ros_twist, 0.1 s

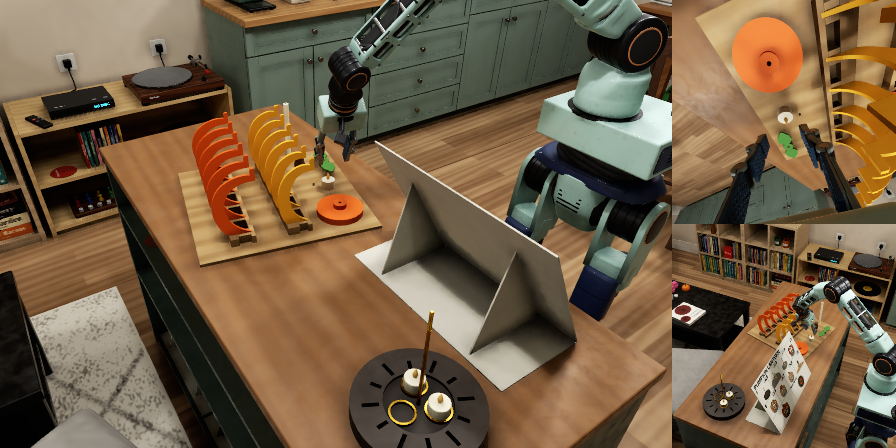R 479 -378 120, -15 -43 -89, 95 -32 0, 53. Base. Camera 1099 568 716, -45 -68 -58, -83 55 0

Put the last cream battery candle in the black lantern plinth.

twist: {linear: {x: -0.014, y: -0.019, z: 0.000}, angular: {x: 0.06, y: 0.00, z: 0.10}}
gripper: {position: 0.053}
cmd_vel: {linear: {x: 0.000, y: 0.000}, angular: {z: 0.00}}
